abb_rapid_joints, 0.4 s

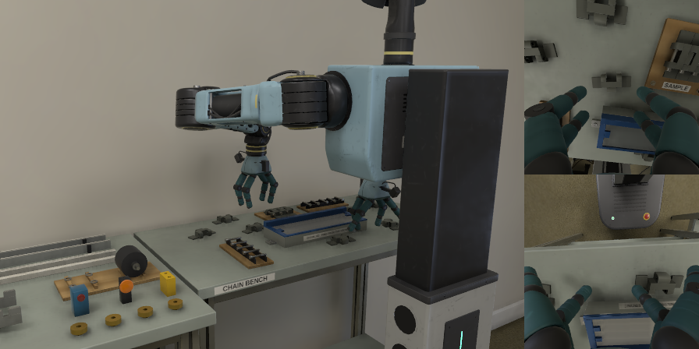R joints 58 53 -98 143 52 -86 5, 239 -136 45, 0 0 -100, 4 100 0, 112, tips 19 -92 115, 19 92 115, -19 36 131, -19 -35 131. L joints 84 30 -99 93 -96 78 -17, 478 96 92, 0 0 -100, 16 -99 0, 61, tips 19 39 131, 19 -39 131, -19 -39 131, -19 39 131. Torso joints 768. Base. Camera -739 828 483, 83 -51 -22, -52 -85 1
T_ROB_R: MoveAbsJ [57.9,53.0,-97.5,142.8,51.7,-86.2,4.8], vmax, fine, tool0;
T_ROB_R: g_MoveTo 111.7;
T_ROB_R: Set_thumb [18.6,-92.1,115.3];
T_ROB_R: Set_index [18.6,91.8,115.1];
T_ROB_R: Set_middle [-18.6,35.6,131.2];
T_ROB_R: Set_ring [-18.6,-35.4,130.8];
T_ROB_L: MoveAbsJ [84.4,30.3,-99.1,93.2,-95.8,78.4,-16.9], vmax, fine, tool0;
T_ROB_L: g_MoveTo 61.5;
T_ROB_L: Set_thumb [18.6,38.8,130.9];
T_ROB_L: Set_index [18.6,-38.8,130.7];
T_ROB_L: Set_middle [-18.6,-38.8,130.7];
T_ROB_L: Set_ring [-18.6,38.6,130.6];
Set_torso [768.0];
Set_base [0.0,0.0,0.0];

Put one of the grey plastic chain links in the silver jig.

T_ROB_R: MoveAbsJ [57.9,50.3,-97.0,141.7,52.2,-87.2,6.0], vmax, fine, tool0;
T_ROB_R: Set_thumb [18.6,-92.2,114.7];
T_ROB_R: Set_index [18.6,91.8,115.5];
T_ROB_R: Set_middle [-18.6,36.4,131.0];
T_ROB_R: Set_ring [-18.6,-36.3,131.0];
T_ROB_L: g_MoveTo 62.0;
T_ROB_L: Set_thumb [18.6,39.2,130.6];
T_ROB_L: Set_index [18.6,-39.2,130.7];
T_ROB_L: Set_middle [-18.6,-39.2,130.7];
T_ROB_L: Set_ring [-18.6,39.0,130.6];
